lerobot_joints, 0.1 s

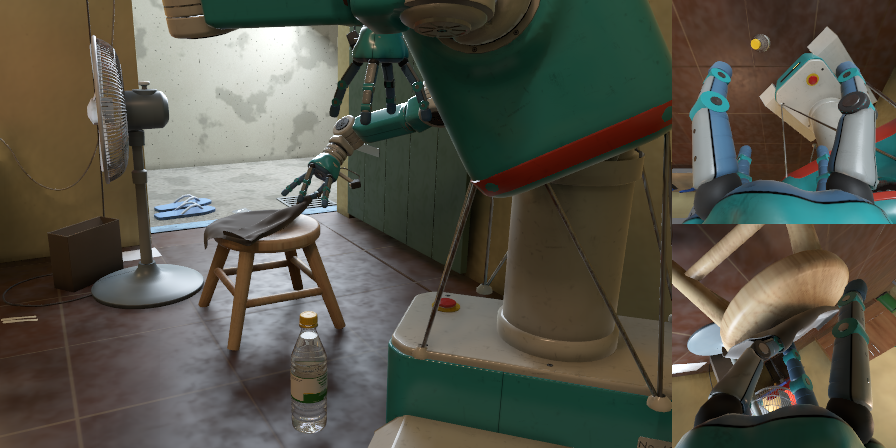R joints 49 53 -9 43 104 -71 -96, 604 -468 290, 35 63 -69, 33 61 72, 0, tips 0 -5 126, 80 0 121, 0 5 127, -76 0 122. L joints 116 20 -64 126 -86 101 41, 289 -12 562, 0 0 -100, 0 -100 0, 126, tips 0 73 123, 73 0 123, 0 -73 123, -73 0 123. Torso joints 6. Camera 29 930 670, 32 -91 -28, -94 -33 1
{"right_j1.pos": 49.0, "right_j2.pos": 53.0, "right_j3.pos": -9.4, "right_j4.pos": 42.9, "right_j5.pos": 104.1, "right_j6.pos": -70.8, "right_j7.pos": -95.5, "right_grip.pos": 0, "right_thumb_x.pos": 0.0, "right_thumb_y.pos": -4.9, "right_thumb_z.pos": 125.8, "right_index_x.pos": 80.1, "right_index_y.pos": 0.0, "right_index_z.pos": 120.5, "right_middle_x.pos": 0.0, "right_middle_y.pos": 4.8, "right_middle_z.pos": 127.3, "right_ring_x.pos": -75.9, "right_ring_y.pos": 0.0, "right_ring_z.pos": 121.9, "left_j1.pos": 115.5, "left_j2.pos": 19.8, "left_j3.pos": -63.6, "left_j4.pos": 126.3, "left_j5.pos": -85.6, "left_j6.pos": 100.5, "left_j7.pos": 41.3, "left_grip.pos": 100, "left_thumb_x.pos": 0.0, "left_thumb_y.pos": 72.7, "left_thumb_z.pos": 123.1, "left_index_x.pos": 72.8, "left_index_y.pos": 0.0, "left_index_z.pos": 123.1, "left_middle_x.pos": 0.0, "left_middle_y.pos": -72.8, "left_middle_z.pos": 123.1, "left_ring_x.pos": -72.8, "left_ring_y.pos": 0.0, "left_ring_z.pos": 123.1, "t1.pos": 6.1}

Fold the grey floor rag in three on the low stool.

{"right_j1.pos": 46.5, "right_j2.pos": 56.0, "right_j3.pos": -11.2, "right_j4.pos": 47.9, "right_j5.pos": 106.7, "right_j6.pos": -68.1, "right_j7.pos": -91.5, "right_grip.pos": 0, "right_thumb_x.pos": 0.0, "right_thumb_y.pos": 15.6, "right_thumb_z.pos": 113.1, "right_index_x.pos": 83.9, "right_index_y.pos": 0.0, "right_index_z.pos": 117.9, "right_middle_x.pos": 0.0, "right_middle_y.pos": -23.5, "right_middle_z.pos": 109.5, "right_ring_x.pos": -75.6, "right_ring_y.pos": 0.0, "right_ring_z.pos": 122.0, "left_j1.pos": 115.6, "left_j2.pos": 19.8, "left_j3.pos": -63.6, "left_j4.pos": 126.4, "left_j5.pos": -85.6, "left_j6.pos": 100.6, "left_j7.pos": 41.3, "left_grip.pos": 100, "left_thumb_x.pos": 0.0, "left_thumb_y.pos": 72.7, "left_thumb_z.pos": 123.1, "left_index_x.pos": 72.8, "left_index_y.pos": 0.0, "left_index_z.pos": 123.1, "left_middle_x.pos": 0.0, "left_middle_y.pos": -72.8, "left_middle_z.pos": 123.1, "left_ring_x.pos": -72.8, "left_ring_y.pos": 0.0, "left_ring_z.pos": 123.1, "t1.pos": 5.8}
